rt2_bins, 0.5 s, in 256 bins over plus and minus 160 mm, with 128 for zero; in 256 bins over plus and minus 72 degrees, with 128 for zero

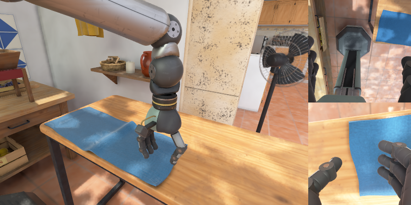R 345 -769 845, 0 0 -100, 4 100 0, 55, tips 0 -37 145, 23 36 147, 0 36 147, -23 36 147. L 482 -63 1307, 0 0 -100, 0 -100 0, 126, tips 0 76 145, 23 -74 147, 0 -74 147, -23 -74 147. Camera 18 -933 1154, 79 47 -39, 52 -86 2

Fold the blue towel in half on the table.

0 159 128 124 128 128 128 129 128 128 128 128 128 128 128 128 128 128 128 128 128 128 128 128 128 128 0 128 128 128 128 128 128 128 128 128 128 128 128
